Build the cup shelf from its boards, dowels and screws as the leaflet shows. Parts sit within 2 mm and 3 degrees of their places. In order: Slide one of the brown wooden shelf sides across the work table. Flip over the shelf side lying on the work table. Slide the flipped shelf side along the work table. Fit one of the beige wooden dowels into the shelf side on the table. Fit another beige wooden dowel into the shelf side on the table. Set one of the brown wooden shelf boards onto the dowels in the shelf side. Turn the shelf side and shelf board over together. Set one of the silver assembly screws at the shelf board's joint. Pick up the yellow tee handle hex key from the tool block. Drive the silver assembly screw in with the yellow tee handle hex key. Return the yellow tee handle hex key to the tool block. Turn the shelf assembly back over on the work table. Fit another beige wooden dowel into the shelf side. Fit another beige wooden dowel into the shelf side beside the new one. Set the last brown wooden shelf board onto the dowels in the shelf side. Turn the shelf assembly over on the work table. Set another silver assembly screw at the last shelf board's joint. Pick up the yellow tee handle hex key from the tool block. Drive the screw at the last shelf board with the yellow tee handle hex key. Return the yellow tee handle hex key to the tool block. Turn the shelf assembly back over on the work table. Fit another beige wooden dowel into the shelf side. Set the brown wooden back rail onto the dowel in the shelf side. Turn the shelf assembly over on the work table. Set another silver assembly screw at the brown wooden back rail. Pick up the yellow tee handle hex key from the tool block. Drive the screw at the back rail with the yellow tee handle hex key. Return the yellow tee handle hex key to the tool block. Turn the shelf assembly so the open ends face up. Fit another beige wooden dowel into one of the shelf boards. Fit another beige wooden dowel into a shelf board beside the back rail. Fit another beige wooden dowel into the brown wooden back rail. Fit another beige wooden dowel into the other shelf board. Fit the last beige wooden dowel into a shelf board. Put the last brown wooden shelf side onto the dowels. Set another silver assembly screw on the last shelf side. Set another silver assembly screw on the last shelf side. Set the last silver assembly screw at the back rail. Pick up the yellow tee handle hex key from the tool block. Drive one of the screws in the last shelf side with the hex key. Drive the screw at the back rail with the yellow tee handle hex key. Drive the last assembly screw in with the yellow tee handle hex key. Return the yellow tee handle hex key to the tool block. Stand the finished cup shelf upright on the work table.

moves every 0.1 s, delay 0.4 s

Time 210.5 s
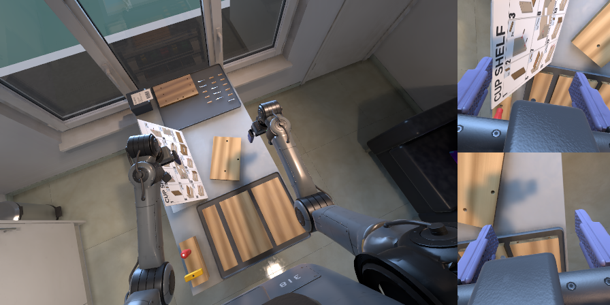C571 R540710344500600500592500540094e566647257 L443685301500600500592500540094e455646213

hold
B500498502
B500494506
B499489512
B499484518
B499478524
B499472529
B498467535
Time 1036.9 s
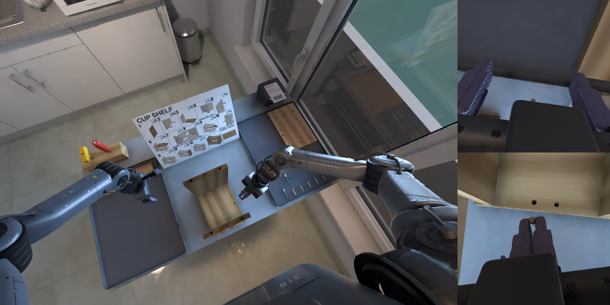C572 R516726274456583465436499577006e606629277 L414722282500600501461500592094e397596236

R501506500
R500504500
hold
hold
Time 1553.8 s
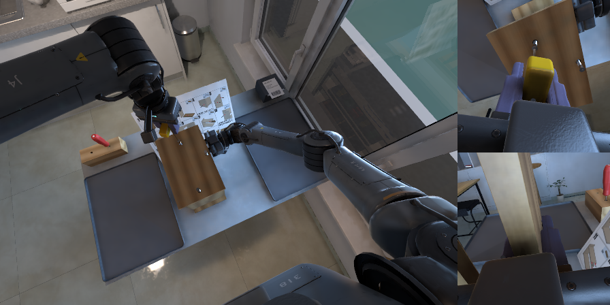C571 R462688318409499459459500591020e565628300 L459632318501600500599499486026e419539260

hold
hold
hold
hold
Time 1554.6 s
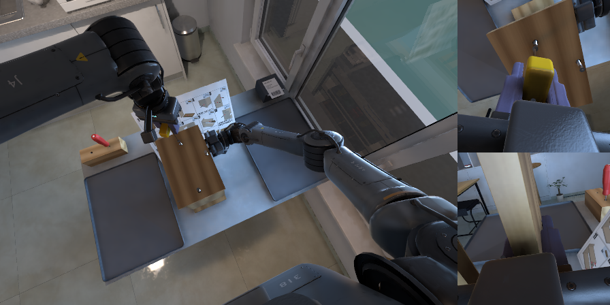C571 R462688318409500459459500591020e565628300 L459632318501600500599499486026e419539260

L500503500
L500503500
L500503501
L500504501
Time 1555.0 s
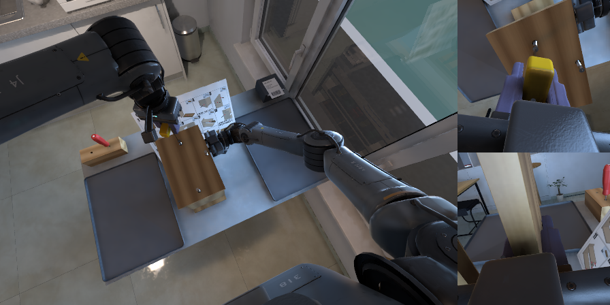C571 R462688318409500459459500591020e565628300 L460632318501600500599499486026e420539260

L500505500
hold
hold
L500503498
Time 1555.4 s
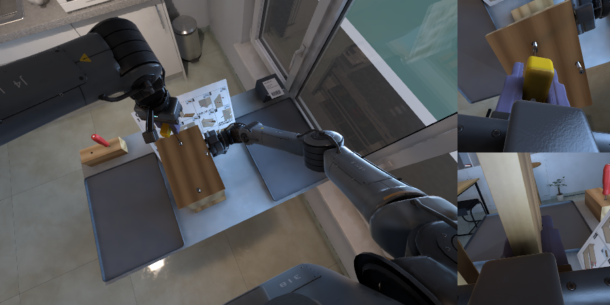C571 R462688318409500459459500591020e565628300 L460633319500600500599500486026e420539261

L500500498
L501500498
hold
L500500499
hold
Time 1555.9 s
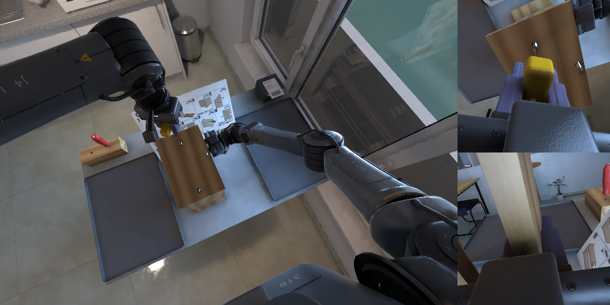C571 R462688318409500459459500591020e565628300 L460633319500600500599500486026e420539261

L500501500e502497500
L500502500
L500503500
L500503501
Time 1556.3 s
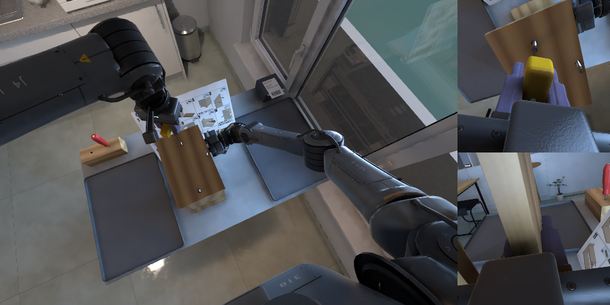C571 R462688318409500459459500591020e565628300 L460633318501600500599499486026e419539260

hold
hold
hold
hold
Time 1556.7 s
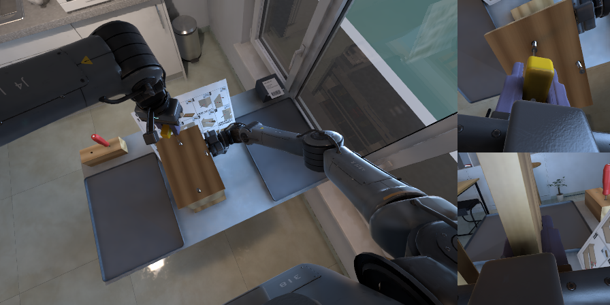C571 R462688318409500459459500591020e565628300 L460634318501600500599499486026e420539260

L500505499
L501507500500503500500
L501508500500521500500
L502508500500541500500
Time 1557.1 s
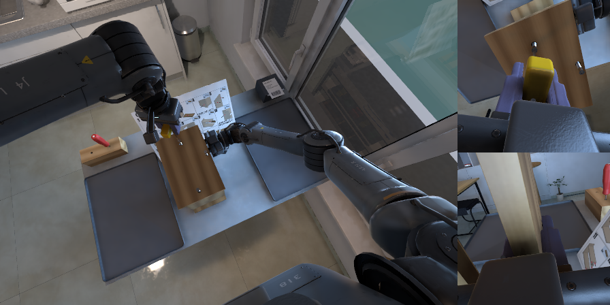C571 R462688318409500459459500591020e565628300 L460634318501600500599499486026e420539261

L502508499500550500500e508490500
L502508499501552500500
L501508499501553500500
L502508498500553499500e509490498
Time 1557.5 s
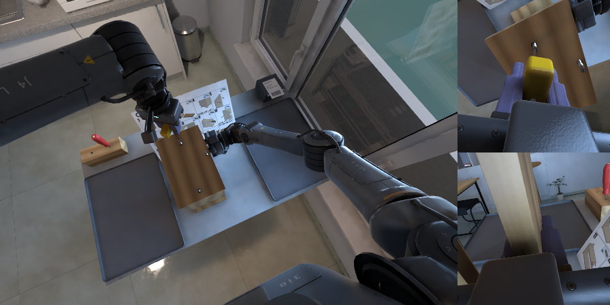C571 R462688318409500459459500591020e565628300 L460634319500600500596500472026e421539261

L502507498500552499500
L502507498500552500500
L501507498501553500500e502499501
L501507498501553499500e496504501
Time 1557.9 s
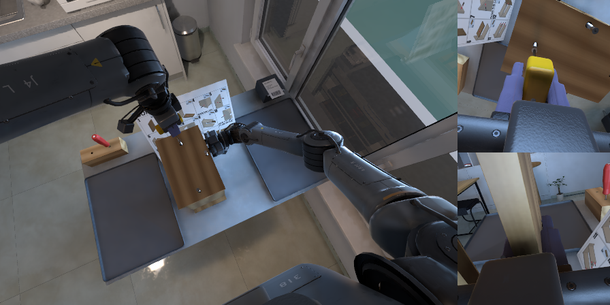C571 R462688318409500459459500591020e565628300 L460634319500600500550500413026e425533260

L501507498500553499500e496505501
L502507498500553499500
L502507498501552499500e498503501
L501508498501552499500e496504501
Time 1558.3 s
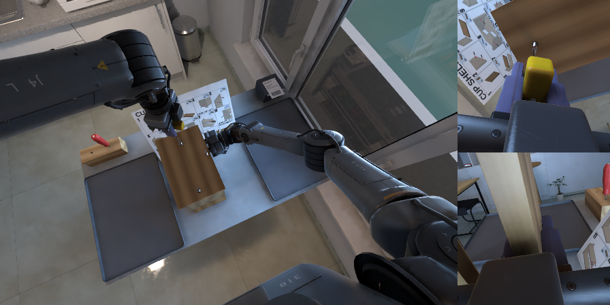C571 R462688318409500459459500591020e565627300 L461634319499600499473499404026e429528259

L501507499500553499500e497504501
L501507499500553499500e496506501
L501507499501553499500e497504501
L501507499501553499500e497502500
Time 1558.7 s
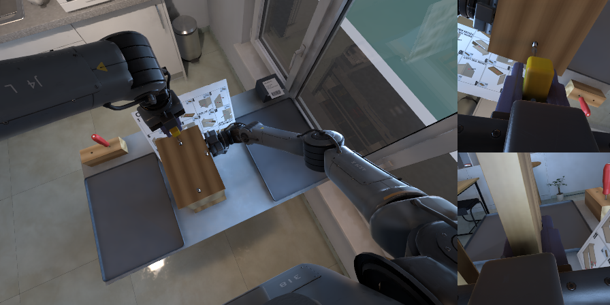C571 R462688318409500459459500591020e565628300 L461634318499600499413499451026e428528259

L501507499500553499500e497503501
L501507499500553499500e497504501
L501507499500552499500e496504501
L501507499500553498500e496504501
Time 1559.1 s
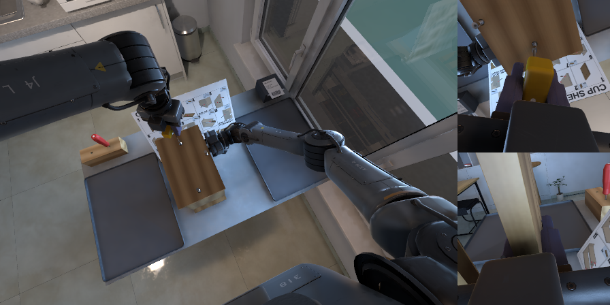C571 R462688318409500459459500591020e565627300 L461634318499600499404499527026e428528259

L501507500500553498500e497504501
L501507500500553499500e497505501
L501507500500553499500
L501507500500549499500
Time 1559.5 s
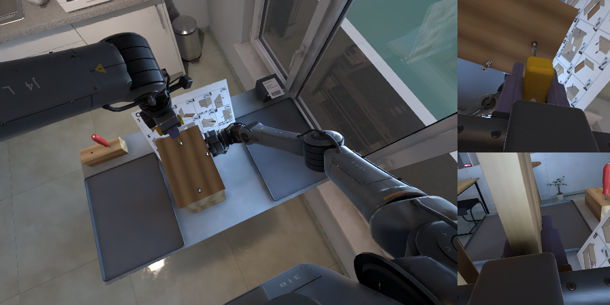C571 R462688318409500459459500591020e565627300 L460634318498600500451499587026e428528259

L501507499501531499500
L501507499
L501507499500503499500
hold
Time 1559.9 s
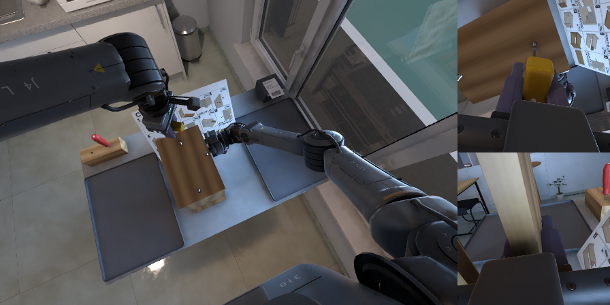C571 R462688318409500459459500591020e565628300 L460634318499600500528500596026e428528259

hold
L501504499500500500500
L501501499500499500500
L501497499
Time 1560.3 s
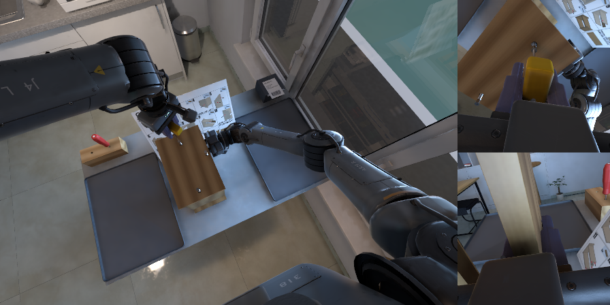C571 R462688318409500459459500591020e565628300 L460634318500600500552500585026e429526258

L501494499500496499500
L501495499500477499500
L501498500500457500500
L501500500500449500500
